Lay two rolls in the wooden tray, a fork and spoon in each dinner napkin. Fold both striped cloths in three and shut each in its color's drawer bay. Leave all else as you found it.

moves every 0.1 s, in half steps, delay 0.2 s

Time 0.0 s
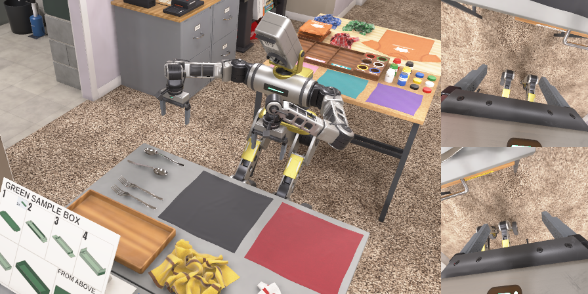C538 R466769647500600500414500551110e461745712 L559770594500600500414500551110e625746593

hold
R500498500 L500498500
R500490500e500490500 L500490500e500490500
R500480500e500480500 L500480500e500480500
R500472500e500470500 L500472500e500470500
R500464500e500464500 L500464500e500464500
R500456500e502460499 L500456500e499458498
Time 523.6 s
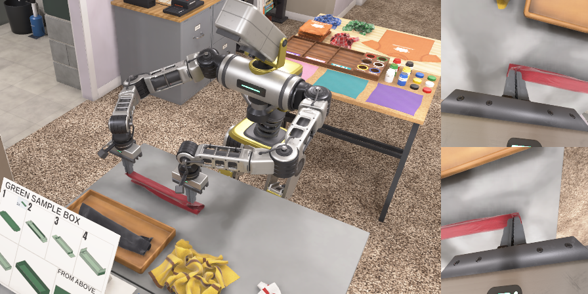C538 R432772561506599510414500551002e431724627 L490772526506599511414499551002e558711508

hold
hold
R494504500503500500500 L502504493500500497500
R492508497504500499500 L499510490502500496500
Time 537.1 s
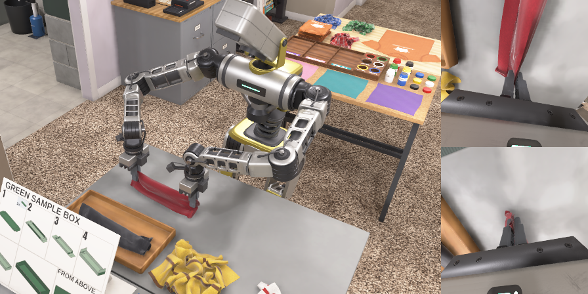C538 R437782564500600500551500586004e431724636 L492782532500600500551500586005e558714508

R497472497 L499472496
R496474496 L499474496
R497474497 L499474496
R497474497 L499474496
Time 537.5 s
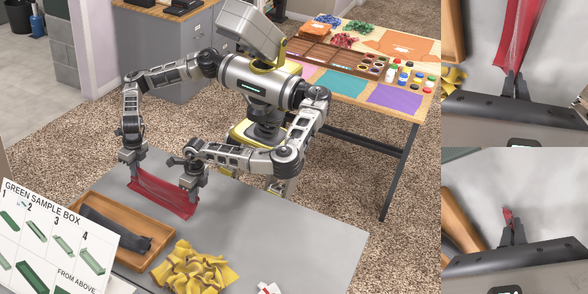C538 R436776563500600500552500586004e430722635 L491776532500600500551500586005e559711508

R496474498 L499474496
R496480498 L499480496
R496484498 L499486496
L500492497
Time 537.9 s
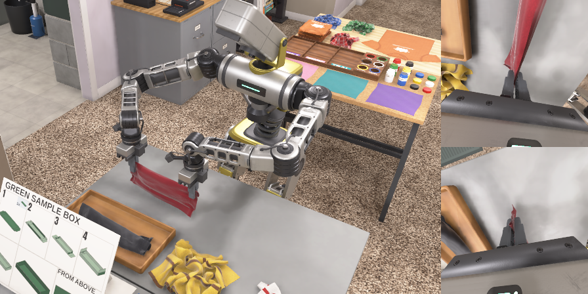C538 R436771563500600500551500586004e430721635 L491770531500600500551500586005e559709507

hold
hold
hold
hold
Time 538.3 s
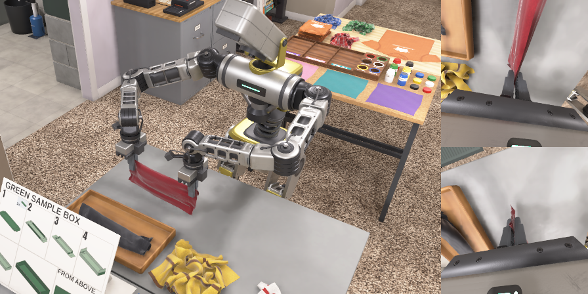C538 R436770563500600500551500586004e430720634 L491769531500600500551500586005e559708507

hold
hold
hold
hold
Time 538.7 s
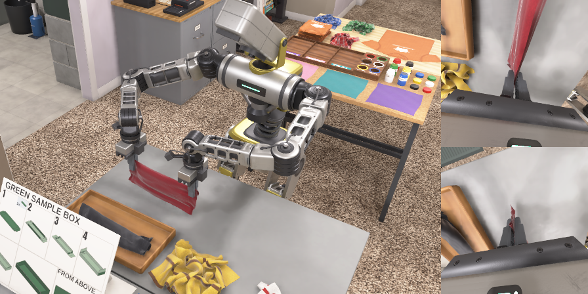C538 R436770563500600500551500586004e430720634 L491769531500600500551500586005e559708507

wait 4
R493496498499500501500 L494496497499500501500
R486490494497498503500 L486490494497498503500
R476484489494498503500 L479484490496498504500
R472480488493498504500 L475482488494498505500
R469480485491498505500 L472482485493498507500e486480505
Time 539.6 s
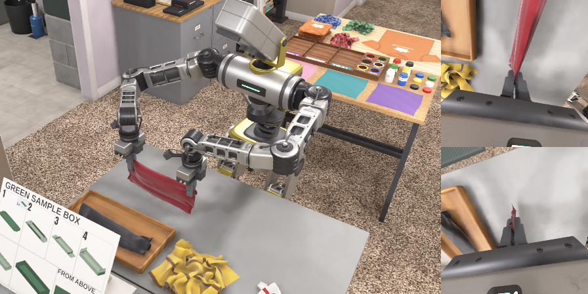C538 R433768561499600498550502586004e429719634 L488767529498600498551503586005e557707508

R468482481493498507500 L471484481493498507500
R468488478493500507500 L471488478494498508500
R470494474491500505500 L471494475494500508500
R470496474493500504500 L471498472494500508500
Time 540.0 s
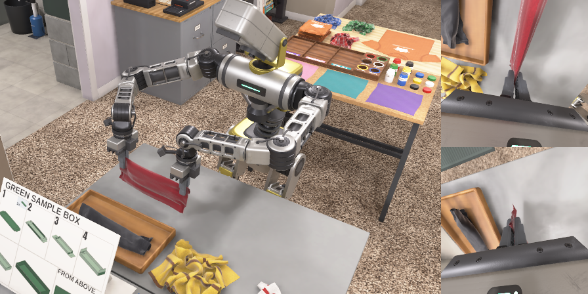C538 R426764557495600492549509586004e429718633 L482764526493600494549509587005e555704509

R471498472493498504500 L473500471494498508500
R471500472493498504500 L473500471494498508500
R471500472494500505500 L473500471494498508500
R471500469494500505500 L474500470496500507500
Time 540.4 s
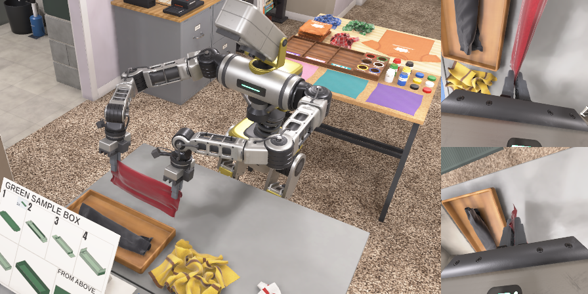C538 R420763551493599487548515586004e429718630 L475764520487599490548515587005e553704510

R473500468493500504500 L475500468496500507500
R475500468493500504500 L475500468496500507500
R475500468496500504500 L477502467497498506500
R477506467497500503500 L480508467497498506500
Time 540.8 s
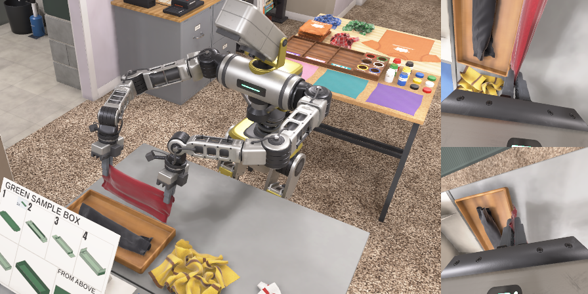C538 R414763544490598482548521585004e430718625 L470763513482597487547520586005e551705511

R480514470497500503500 L483514467497500506500
R482522475497500503500 L485522473498500504500
R485528478497500503500 L487530477
R489536486 L492536483499500501500
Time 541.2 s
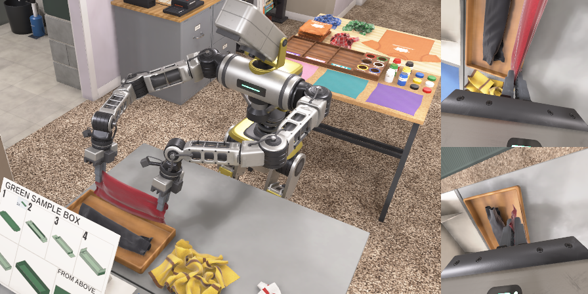C538 R410766538488597480547523585004e432719619 L466766507478597486545523586005e549707513

R493540493 L496538490
R496540496 L497540491
R496540496 L499542490
R492538488499500501500 L495538486499500501500e494512508
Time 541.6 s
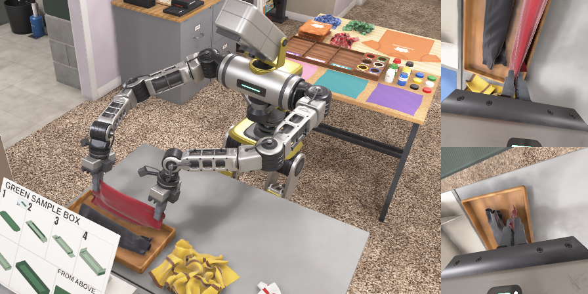C538 R408774535488597479547524585004e433721616 L464774504478596485545523586005e547712515

R489534483 L493536481497500503500
R486532480499500501500 L489530477
R484528477 L488526473
R484520480499500501500 L488520476
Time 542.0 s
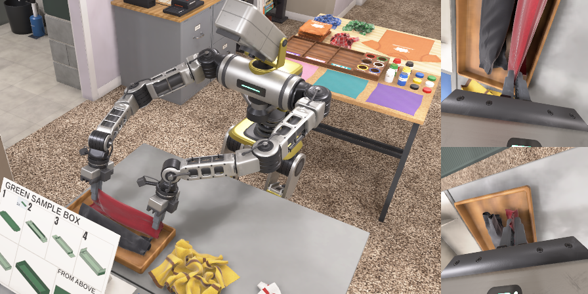C538 R406782532487597478547525585004e436724612 L462782501477596485545525586005e545715517

R489512486 L491514481
R495506494
L500502494
L502502496
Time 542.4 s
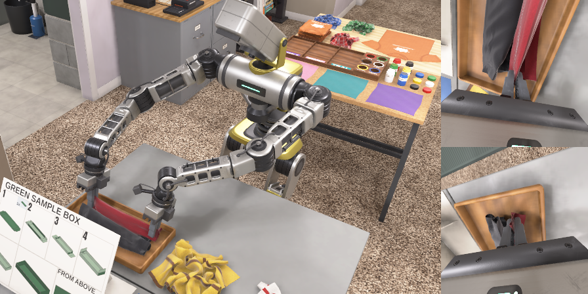C538 R404785528487597478547526585004e438724607 L460785497476596485545525586005e542716521

hold
hold
R500502503 L503502500499498499500
R503502506 L504502504
R507502510503502500500 L505502509499500496500
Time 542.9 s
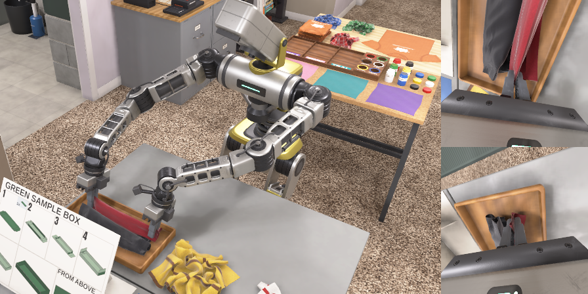C538 R404785528487597478547526585004e438724607 L460785497476596484545525586005e541717521

R510504513504502499500 L507504510500500494500
R510508513506500497500 L507506513503500494500
R510510513504500496500 L505508514503500494500
R508508509503500497500 L504508510502500496500
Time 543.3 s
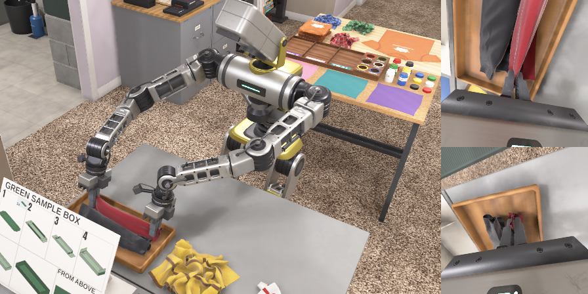C538 R405785530487597480548524585004e437725609 L461785499479597484545524586005e541717522

R505506506503500497500 L503506509
R504504502 L501504504501500499500
hold
hold
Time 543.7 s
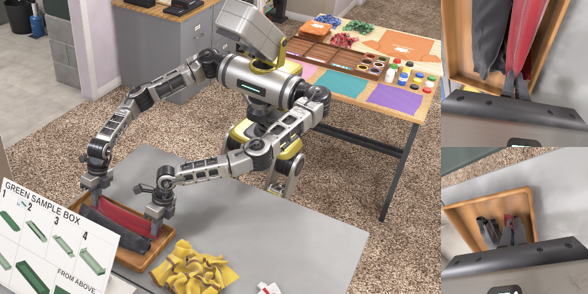C538 R407787532489598482548521585004e437725609 L462787501482597486546521586005e541717522

hold
hold
hold
hold
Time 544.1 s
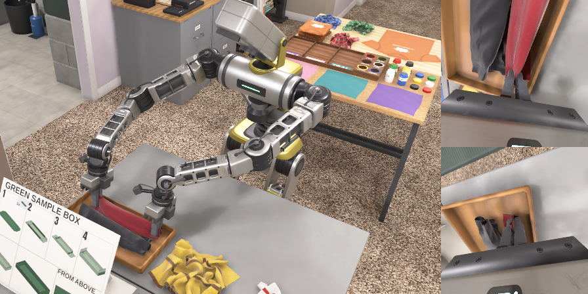C538 R407787532489598482548521585004e437725609 L462787501482597486546521587005e540717523

L500500500500500500507
hold
R500500500500500500514 L500500500500500500514
R500500500500500500506 L500500500500500500504
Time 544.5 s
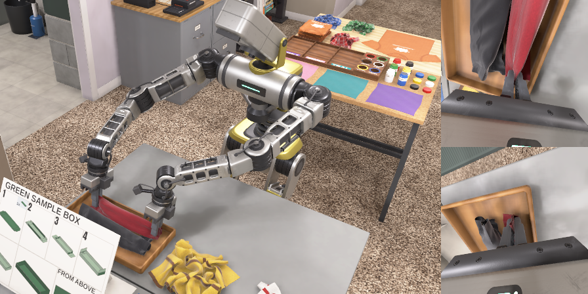C538 R407787532489598482548521585004e437725609 L462787501482597486546521587006e540717523

hold
hold
hold
hold
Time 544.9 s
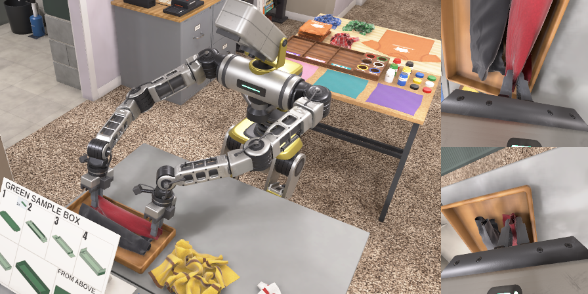C538 R407787532489598482548521585009e437725609 L462787501482597486546521587010e540717523

R500498500500500500507 L500498500500500500507
hold
hold
hold
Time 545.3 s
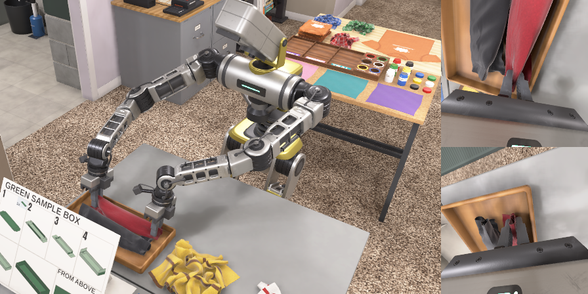C538 R407787532489598482548521585017e437725609 L462787501482597486546521587017e540717522

R500500500500500500503 L500500500500500500503
hold
hold
hold
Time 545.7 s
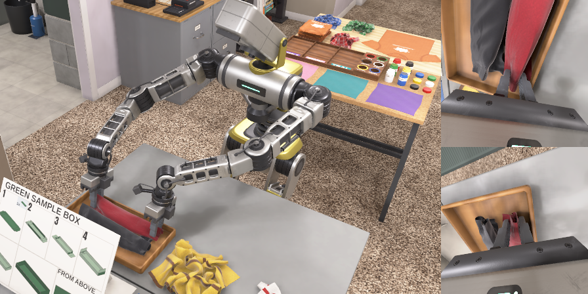C538 R407787532489598482548521585019e437725609 L462787501482597486546521587020e540717522

R497492503 L503492500
R494482505 L507482499
R494470508 L513470499
R497464511500500500505 L516464499500500500505
